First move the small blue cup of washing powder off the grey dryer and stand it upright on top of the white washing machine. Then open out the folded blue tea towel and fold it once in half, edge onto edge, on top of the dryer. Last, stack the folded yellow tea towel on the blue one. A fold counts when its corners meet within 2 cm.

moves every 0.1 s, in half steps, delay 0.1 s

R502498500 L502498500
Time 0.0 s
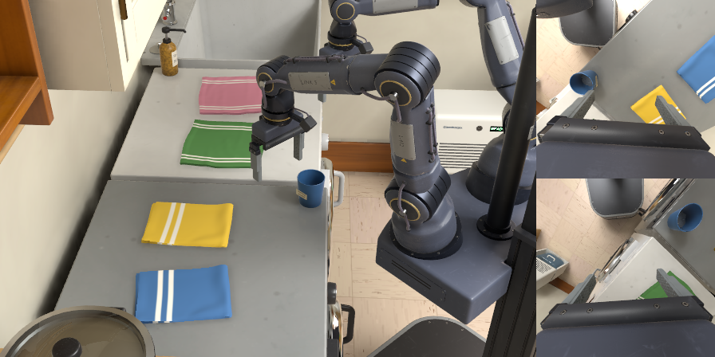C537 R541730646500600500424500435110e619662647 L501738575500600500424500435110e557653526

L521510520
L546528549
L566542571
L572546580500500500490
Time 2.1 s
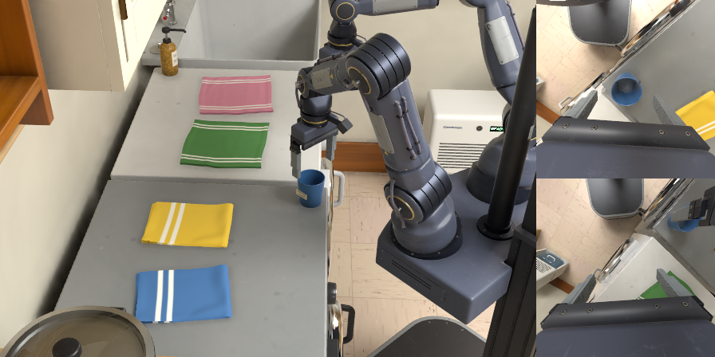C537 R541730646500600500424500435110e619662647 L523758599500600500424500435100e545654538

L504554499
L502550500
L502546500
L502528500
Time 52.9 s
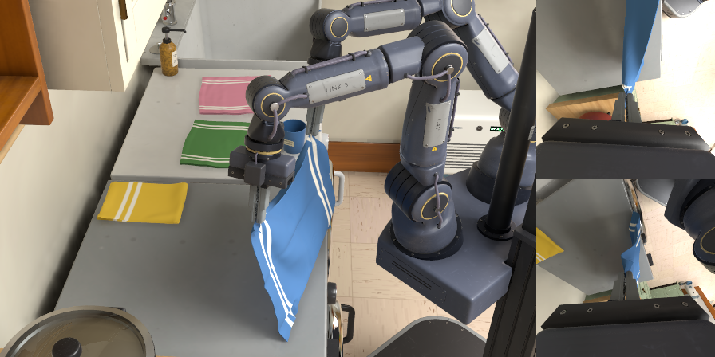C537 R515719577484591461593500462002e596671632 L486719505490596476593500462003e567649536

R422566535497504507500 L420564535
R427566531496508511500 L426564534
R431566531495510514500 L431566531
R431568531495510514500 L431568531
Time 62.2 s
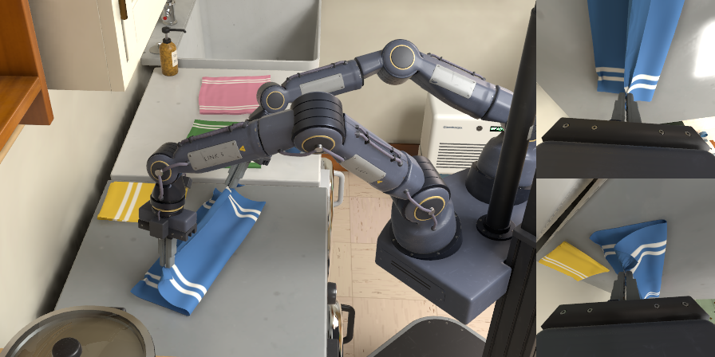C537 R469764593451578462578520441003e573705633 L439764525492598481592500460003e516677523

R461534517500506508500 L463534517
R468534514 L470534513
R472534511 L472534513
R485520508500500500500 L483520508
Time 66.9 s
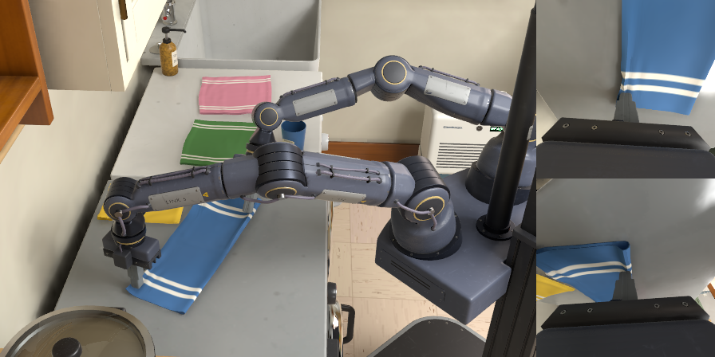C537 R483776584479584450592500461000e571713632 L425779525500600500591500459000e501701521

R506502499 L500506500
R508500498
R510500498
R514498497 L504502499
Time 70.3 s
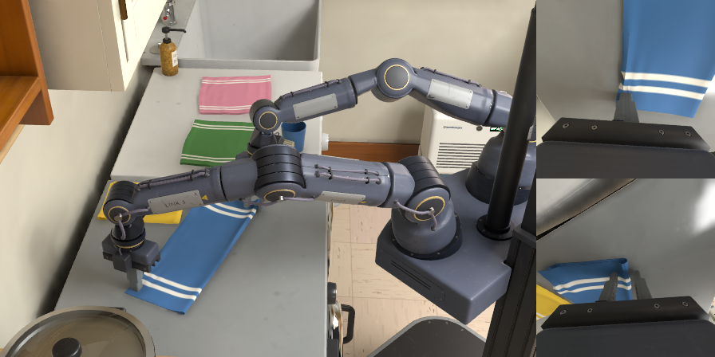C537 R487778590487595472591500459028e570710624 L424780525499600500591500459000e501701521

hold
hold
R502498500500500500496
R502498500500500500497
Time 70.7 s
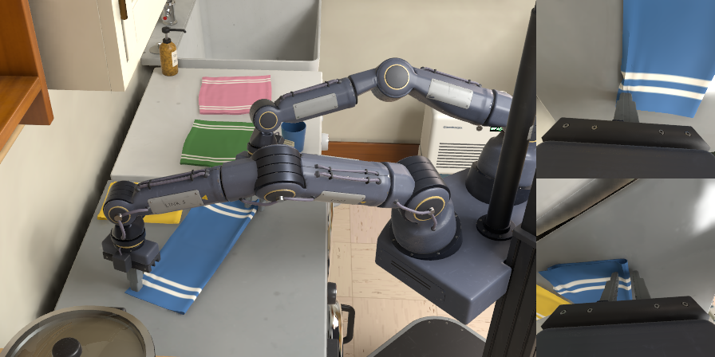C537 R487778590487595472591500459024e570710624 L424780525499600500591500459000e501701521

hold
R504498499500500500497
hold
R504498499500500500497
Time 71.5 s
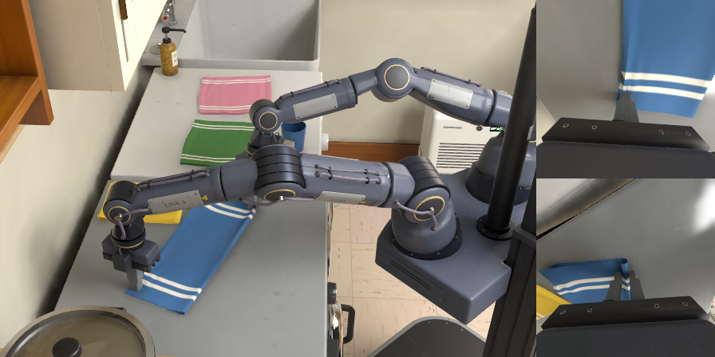C537 R487778590487595472591500459013e570710624 L424780525499600500591500459000e501701521

hold
R504498499500500500497
hold
R504498499500500500497
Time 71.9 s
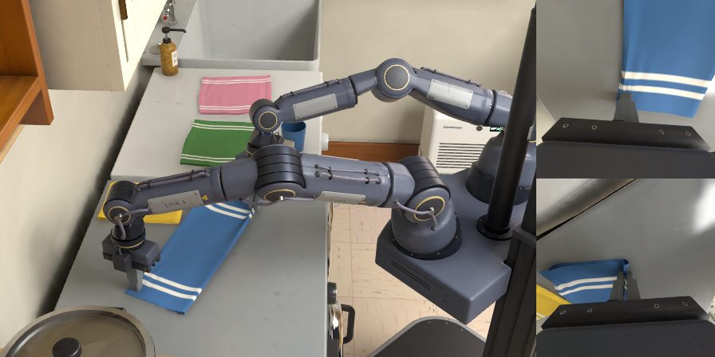C537 R487778590487595472591500459004e570710624 L424780525499600500591500459000e501701521

hold
hold
hold
R508500498
R514500497500500500508
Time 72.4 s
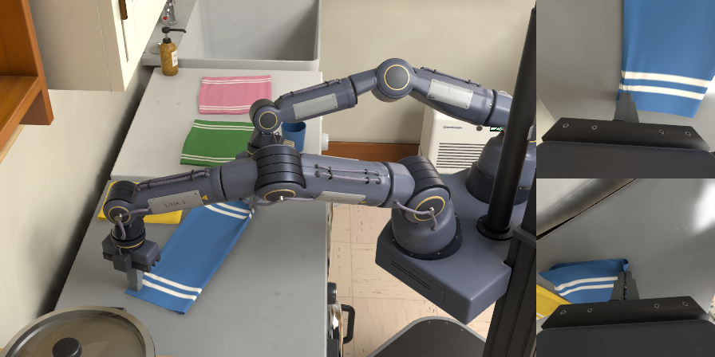C537 R487778590487595472591500459002e570709624 L424780525499600500591500459000e501701521

R514500497
hold
hold
hold
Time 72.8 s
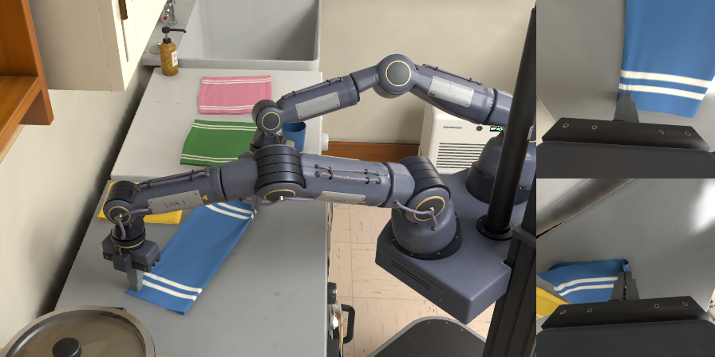C537 R488778589487595472591500459002e571708625 L424780525499600500591500459000e501701521

hold
hold
R504498499500500500522
hold
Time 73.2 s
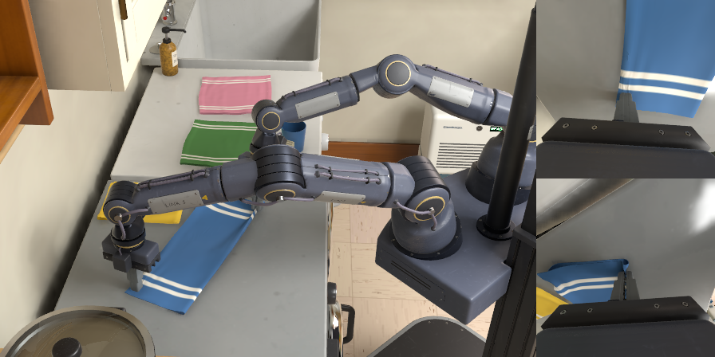C537 R489779589488595472591500459016e571708625 L424780525499600500591500459000e501701521

hold
R502498500
R502486500 L504490499
R502466500 L504470501
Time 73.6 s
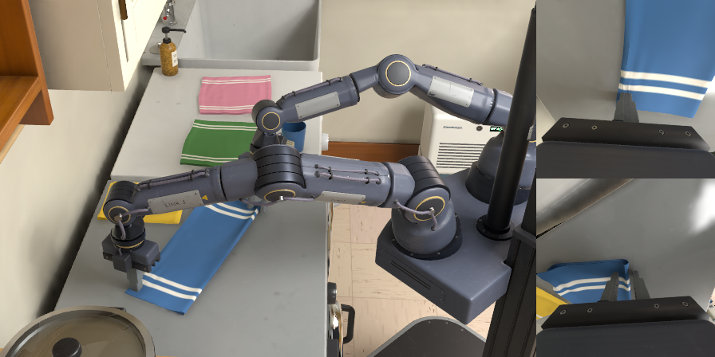C537 R488778589488595472591500459024e571708625 L424780525499600500591500459000e501701521

R509440496 L507442511
R524422490 L515420527
R526430490e518458508 L517428529
R518462496e508482506 L512460518
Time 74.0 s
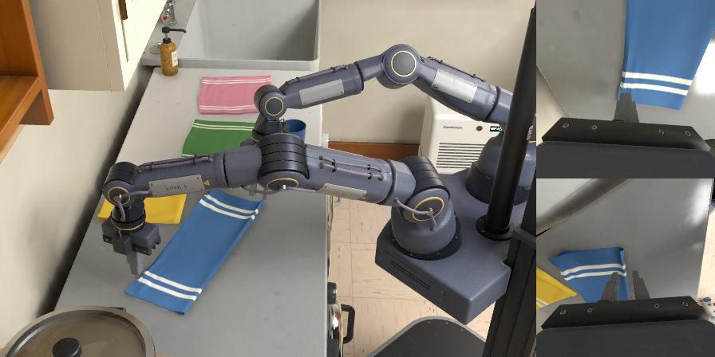C537 R491766588487595472591500459024e573701625 L426768528499600500591500459000e503696523

hold
hold
hold
R504498499
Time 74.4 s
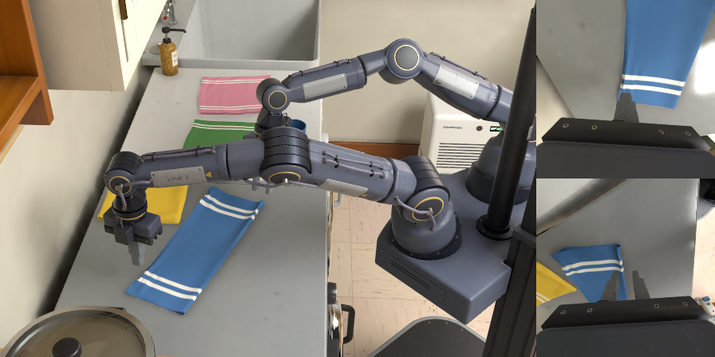C537 R492764588488595472591500459024e574699626 L426766530500600500591500459000e504693524

R509496502 L504496501
R536484522 L508494519e500502498
R568470544 L515490540e503492503
R587462557 L527490562
R589464553 L532492577
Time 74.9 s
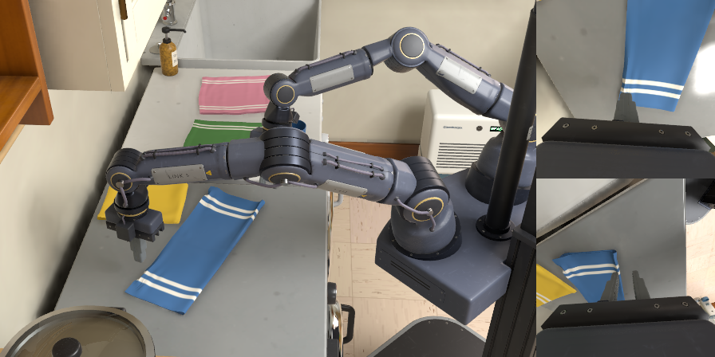C537 R498761592487595472591500459024e580691633 L427765534500600500591500459000e505692524

R581468549 L536498590
R575470546 L537500596
R573470547 L538500600
R574470544 L538500600
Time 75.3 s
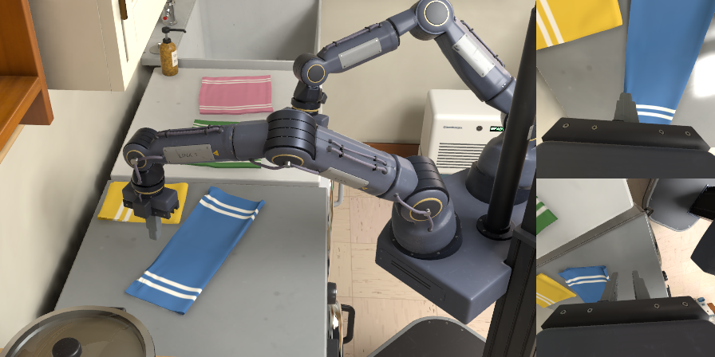C537 R515754603487595472591500459024e594678645 L434765551499600499591500459000e507685529

R574470544 L538500602
R572470545 L540500601e496498534
R572470545 L541502603
R572472543500500500507 L538504600
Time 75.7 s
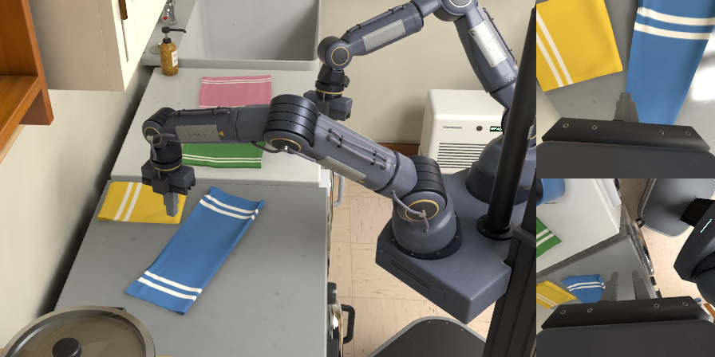C537 R531747614487595472591500459024e612669654 L442765575500600499591500459000e507683538

R562474537500508500500 L533504589
R550480529500518500519 L527504572
R540484523500528500500 L524506558
R536486522498534500522 L522506548502502500500
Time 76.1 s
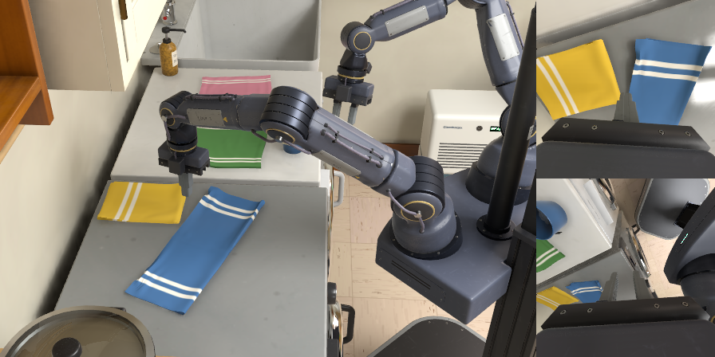C537 R543743621484595473587501451041e626663655 L448766592500600499591500459000e506683546

R531486517498536500500 L518506541
R529488518498536500512 L516508541
R529488518499536502500 L516508541
R529488518499536502512 L518508541e490512521
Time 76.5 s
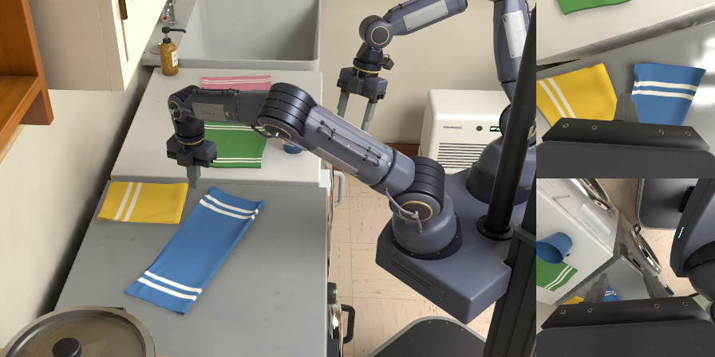C537 R548741624478595476574500433068e634659652 L451768600500600500591500459000e505684549

R528488516498536500500 L518508541
R526490514498534500500 L517508537
R519494510500522500500 L510504526
L507500511
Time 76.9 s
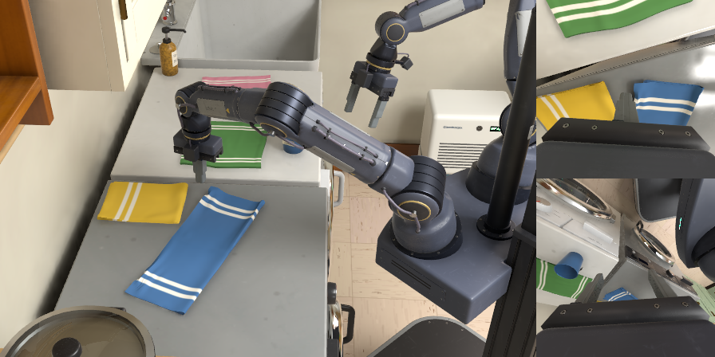C537 R553739628471594481554500416080e643656648 L454770609500600500591500459000e504686553

R502498500
hold
hold
hold
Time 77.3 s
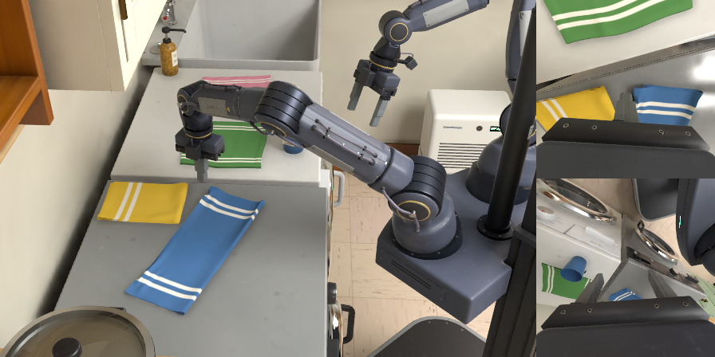C537 R554738628471594483551500414080e644655648 L455771610500600500591500459000e504686554

L502514500
L502530500
L503538497
L505532497
L511520495
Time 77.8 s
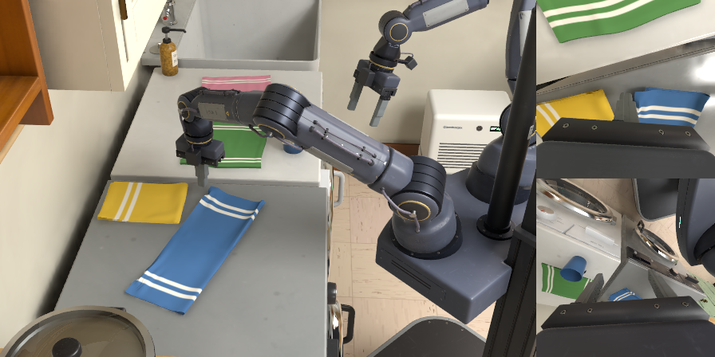C537 R554738628471594483551500414080e644655648 L455777610500600500591500459000e503689555

L515508494
L515496494
L515490494
L515488494
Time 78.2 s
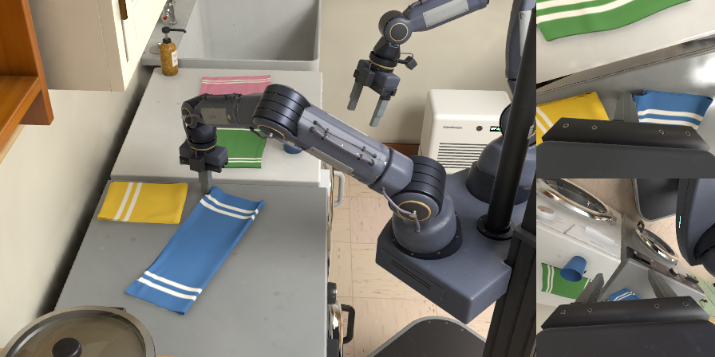C537 R554738628471594483551500414080e644655648 L457779609500600500591500459000e503688554

L513488495
L509492496
hold
hold
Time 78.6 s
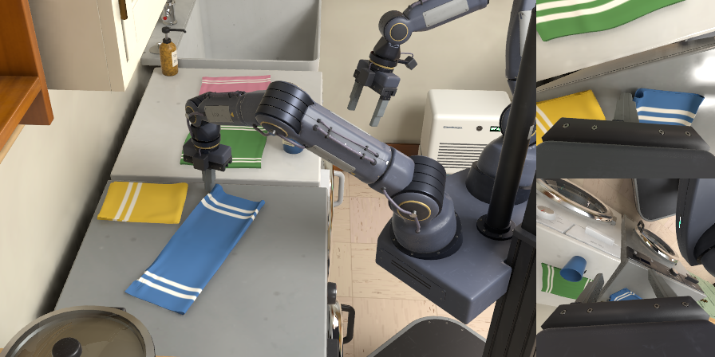C537 R554738628471594483551500414080e644655648 L459777608500600500591500459000e504685552

hold
L499502502
L495508503
L493510504
L491508506
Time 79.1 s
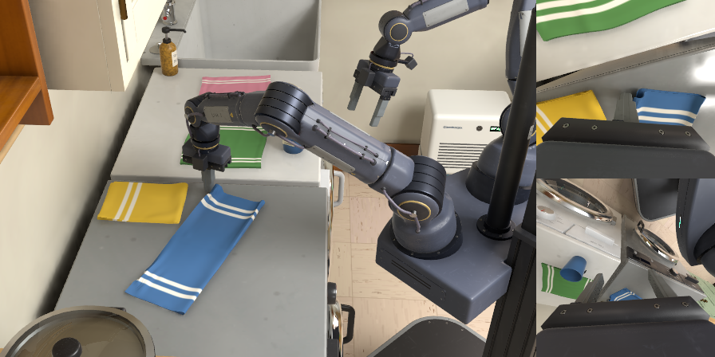C537 R554738628471594483551500414080e644655648 L458778608500600500591500459000e504686553

L489504507
L485498508
L483486508
L485472508e495508505
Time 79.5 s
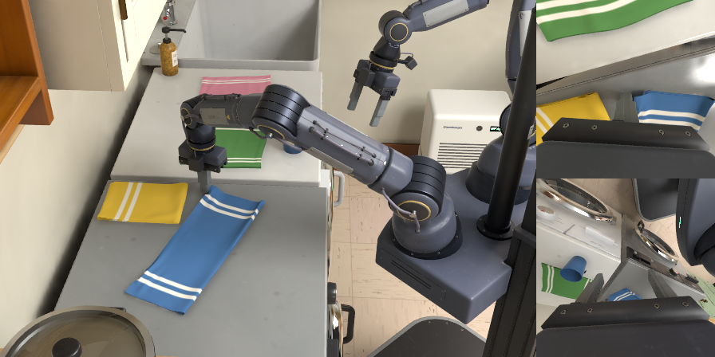C537 R554738628471594483551500414080e644655648 L455779610500600500591500459000e502689555

L489454505
L493446504
L497460503
L500482502
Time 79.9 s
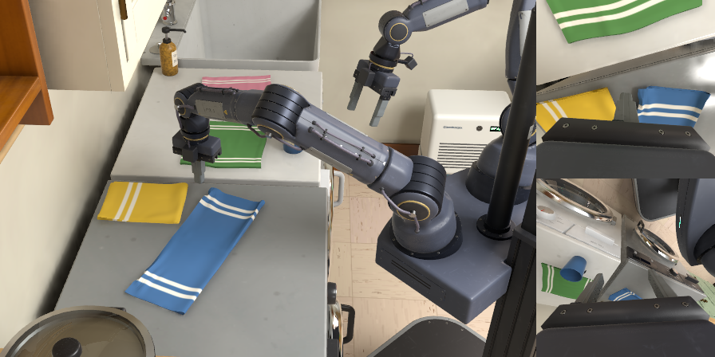C537 R554738628471594483551500414080e644655648 L452770611500600500591500459000e503688556

hold
hold
L472484478
L443472458500500500511
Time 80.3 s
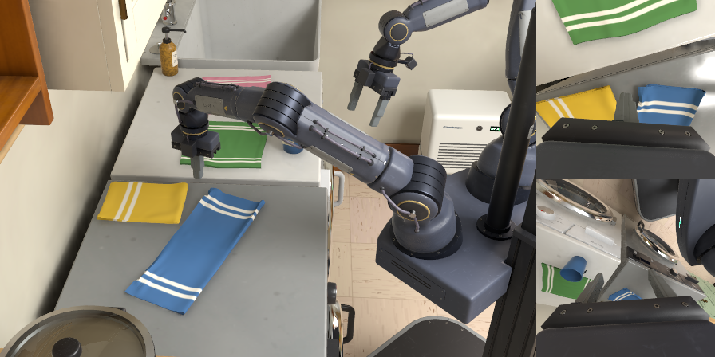C537 R554738628471594483551500414080e644655648 L452769611500600500591500459000e503688556

L435480452500492500500
L445498459500480500527
L460508468498470500500
L467510475498466500539
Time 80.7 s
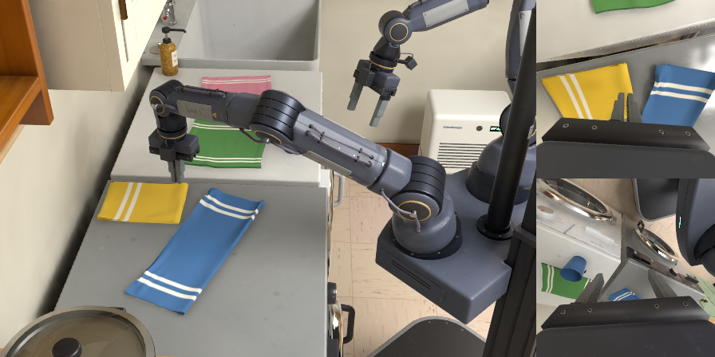C537 R554738628471594483551500414080e644655648 L439767602500600500594500467012e501691555

L475510479500464502500
L477510481500464502500
L487506487500476500500e492518500
L497500497500492500500
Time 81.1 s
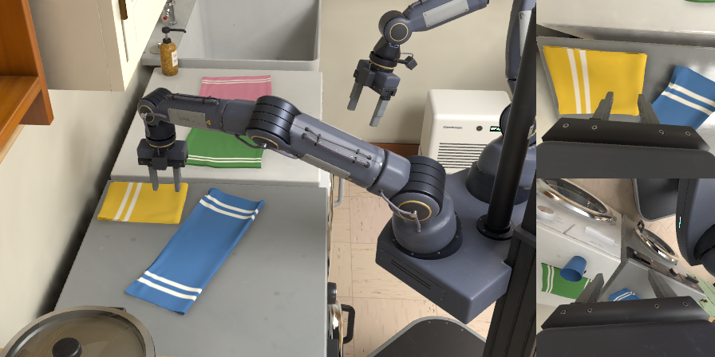C537 R554738628471594483551500414080e644655648 L433769598500600500600500492044e499695556

L502498500
hold
L502502501
L499528504
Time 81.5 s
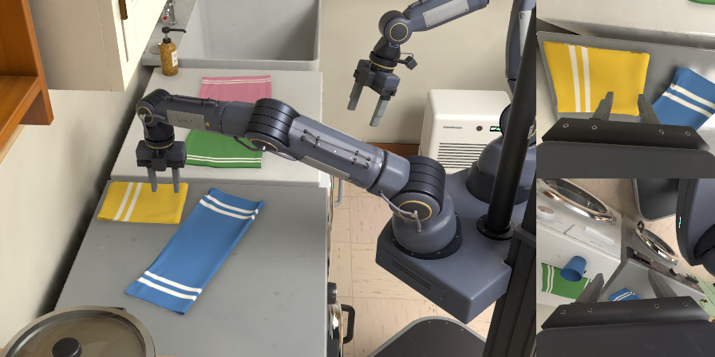C537 R554738628471594483551500414080e644655648 L433769597500600500600500493044e498696556

L498554509
L499556506
L502540501
L504516499
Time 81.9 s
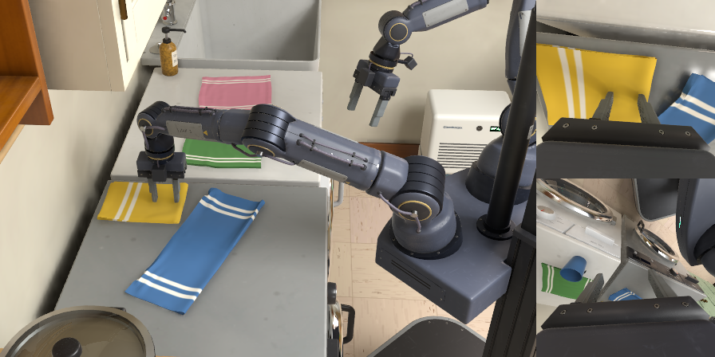C537 R554738628471594483551500414080e644655648 L432779599500600500600500493044e497701557

hold
L502504500500500500497
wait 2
L504502499500500500508
hold
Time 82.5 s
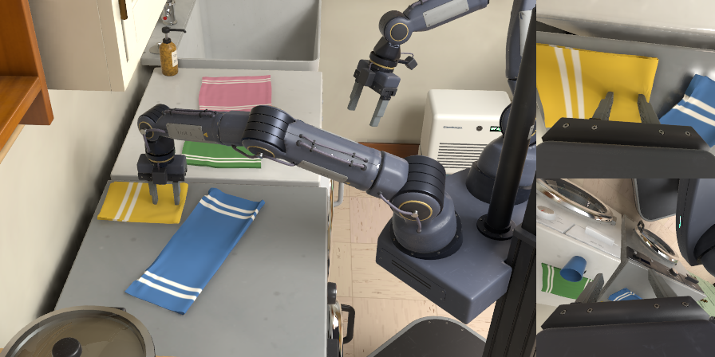C537 R554738628471594483551500414080e644655648 L432780599500600500600500493044e496702557

L502502500500500500497
hold
hold
L504502499500500500508
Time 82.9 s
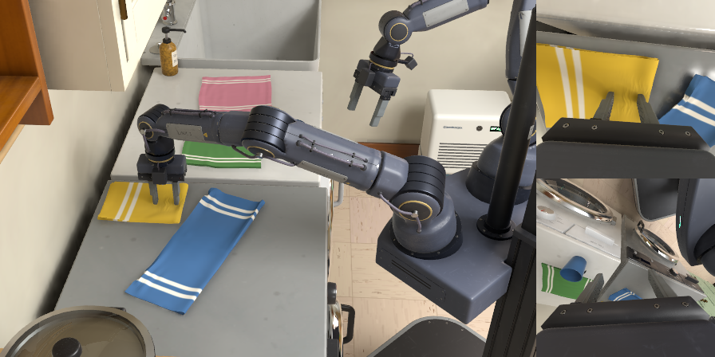C537 R554738628471594483551500414080e644655648 L432780599500600500600500493042e496702557

L504502499500500500497
hold
hold
L504502499500500500497
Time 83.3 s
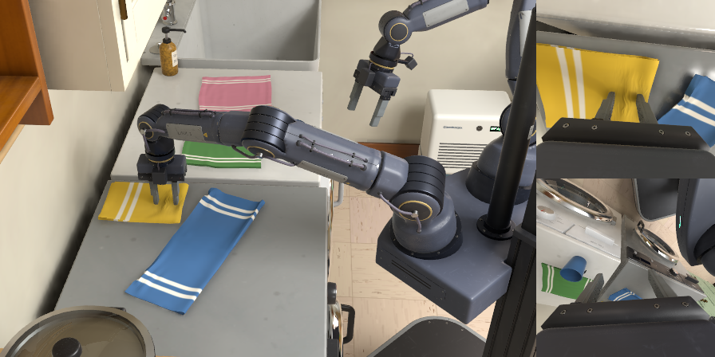C537 R554738628471594483551500414080e644655648 L432780599500600500600500493035e496702557

hold
L502502500498500500497
hold
L504502499500502500497
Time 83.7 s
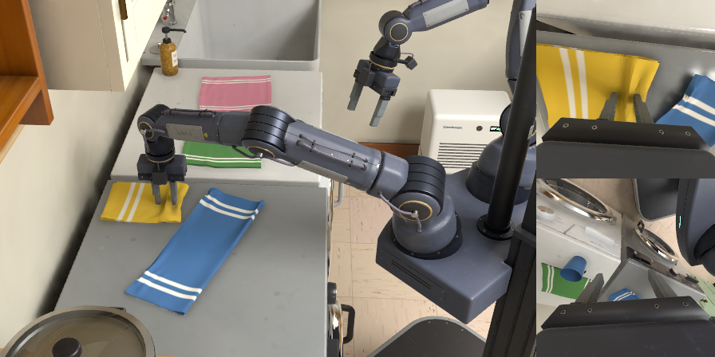C537 R554738628471594483551500414080e644655648 L432780599500600500600500493030e496702558

hold
L504502499500500500497
hold
L502502500500500500497
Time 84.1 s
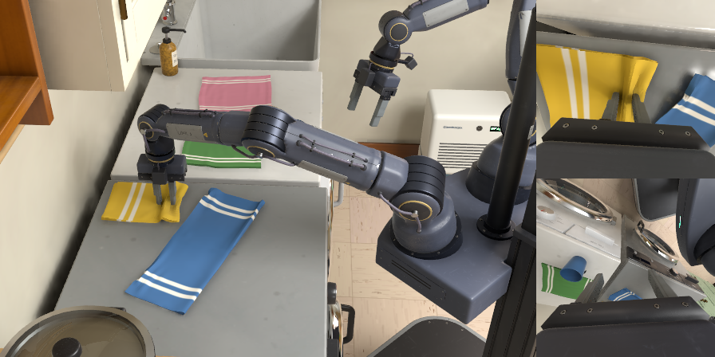C537 R554738628471594483551500414080e644655648 L432780599500600500600500493024e496702557

hold
L504502499500500500497
hold
L504502499500500500497
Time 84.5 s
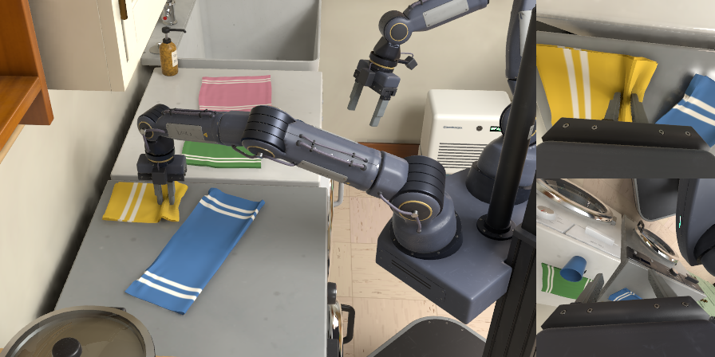C537 R554738628471594483551500414080e644655648 L432780599500600500600500493019e496702557

hold
L502502500500500500497
hold
L504502501500500500497
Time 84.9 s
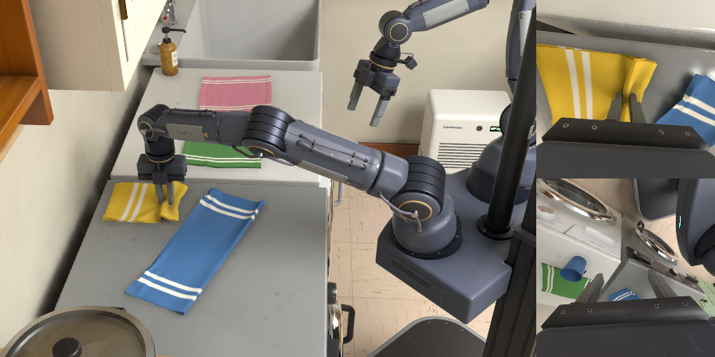C537 R554738628471594483551500414080e644655648 L432780599500600500600500493014e496702557

hold
L504502499500500500497
hold
hold
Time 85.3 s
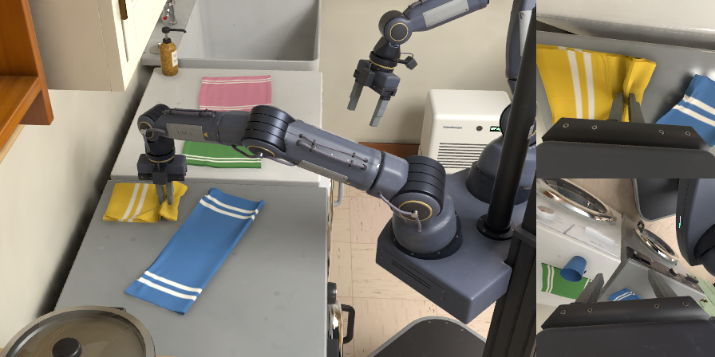C537 R554738628471594483551500414080e644655648 L432780599500600500600500493010e496701557

L498480500
L494456499
L490438500500502502497
L491432498499502502500
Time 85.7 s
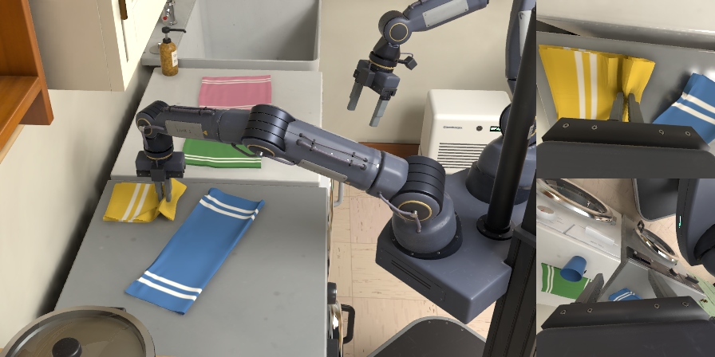C537 R554738628471594483551500414080e644655648 L431775599500600500600500493005e497700558

L487422497497506507500
L481410496497512513500
L478404495495514515500e512478507
L478402495493514516508e511484514
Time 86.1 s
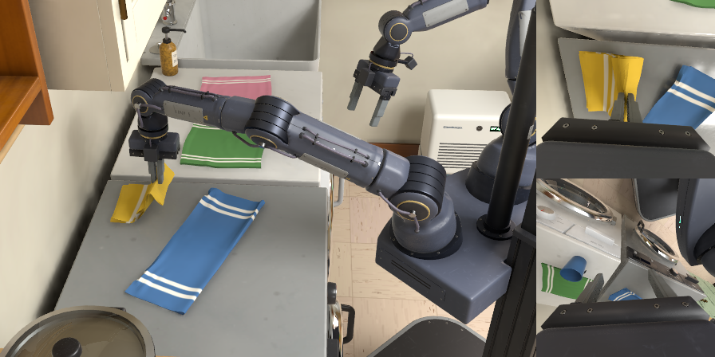C537 R554738628471594483551500414080e644655648 L427758598493600499599506487005e499695560

L480404494495512514500
L480410494495512514500
L489444496
L498478499499502504500
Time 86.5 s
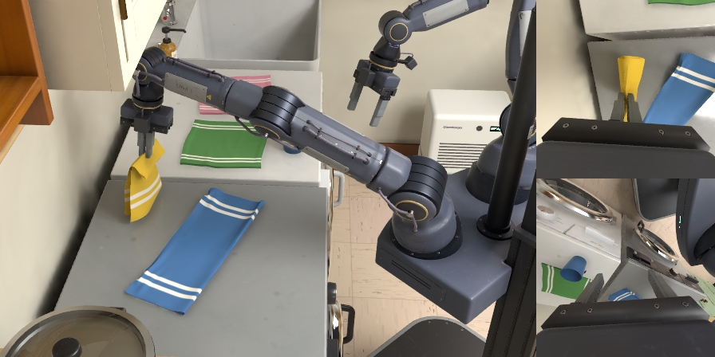C537 R554738628471594483551500414080e644655648 L423741597485599496597514479006e501693563

hold
hold
hold
hold
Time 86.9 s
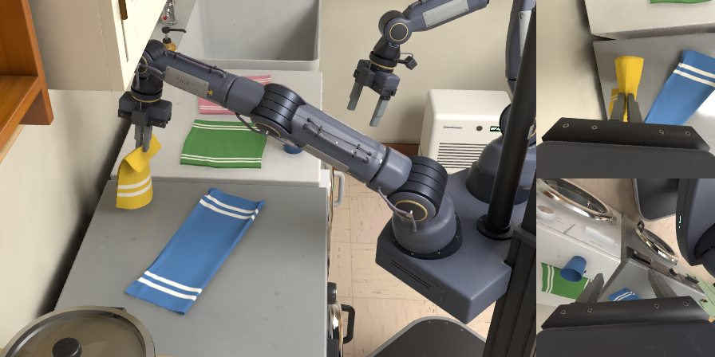C537 R554738628471594483551500414080e644655648 L422739597483598496596516478006e501693564

hold
hold
hold
hold
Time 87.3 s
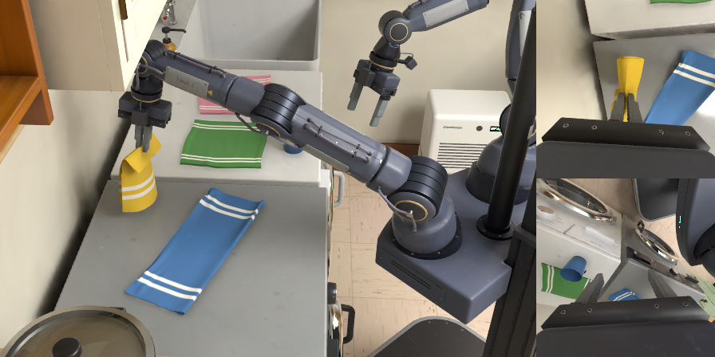C537 R554738628471594483551500414080e644655648 L422739597483598496596516478006e501693564

hold
hold
hold
hold
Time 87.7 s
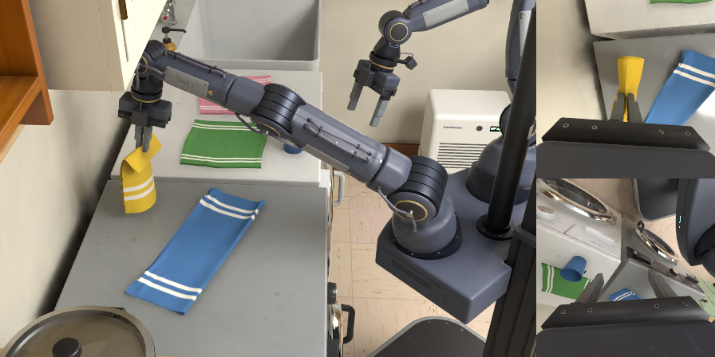C537 R554738628471594483551500414080e644655648 L422739597483598496596516478006e501693564

hold
hold
hold
hold
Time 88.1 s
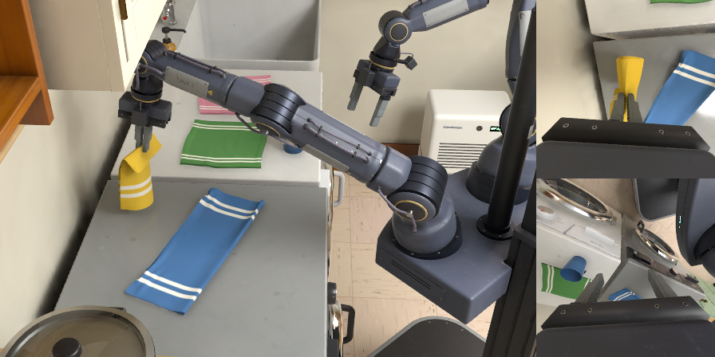C537 R554738628471594483551500414080e644655648 L422739597483598496596516478006e501693564

hold
hold
hold
hold
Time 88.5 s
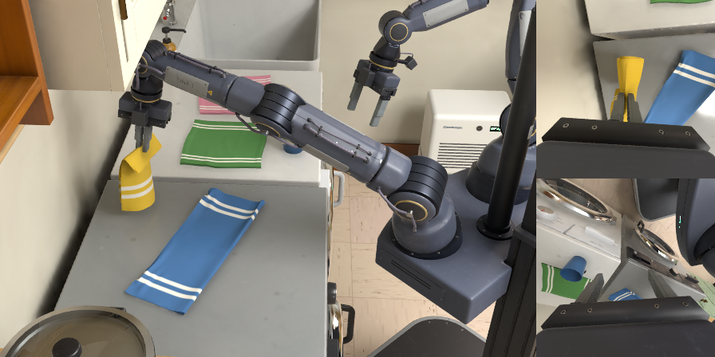C537 R554738628471594483551500414080e644655648 L422739597483598496596516478006e501693564

hold
hold
hold
hold
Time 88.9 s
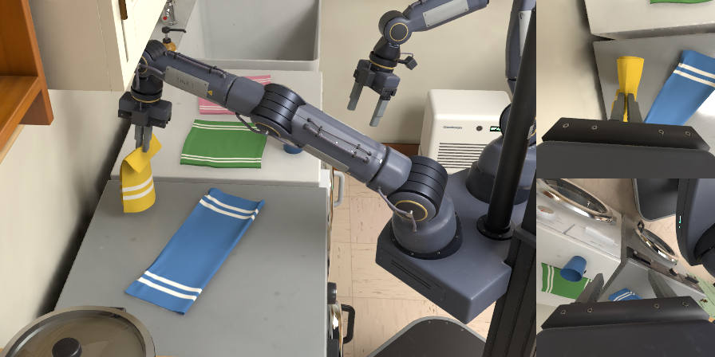C537 R554738628471594483551500414080e644655648 L422739597483598496596516478006e501693564

hold
hold
hold
hold
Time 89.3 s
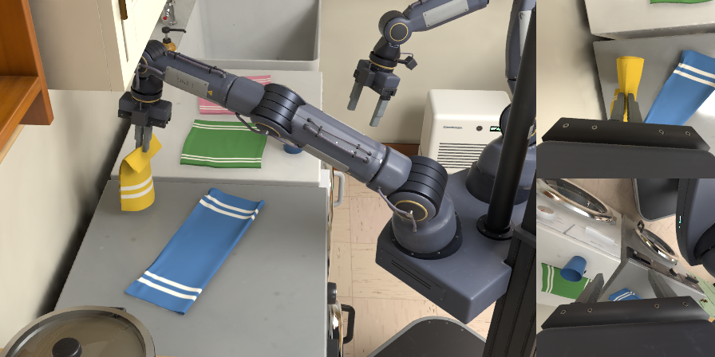C537 R554738628471594483551500414080e644655648 L422739597483598496596516478006e501693564

hold
hold
hold
L518494496500516498500
